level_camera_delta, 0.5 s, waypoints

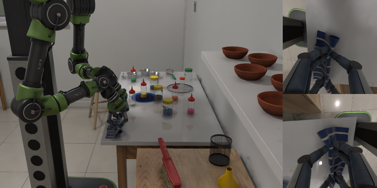R -122 685 1287, 0 100 0, -100 0 -1, 2, tips 0 -9 144, 12 11 146, -12 10 146. L -122 683 1406, 0 100 0, 100 0 2, 0, tips 0 7 143, 12 -9 145, -12 -9 145. Base. Camera 728, 0 37 93, 100 1 0

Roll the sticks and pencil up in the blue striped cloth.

R505495500499500501498t500503499i500496498m500496499 L505494499501501501500t500497500i500503500m500503499 B500500500
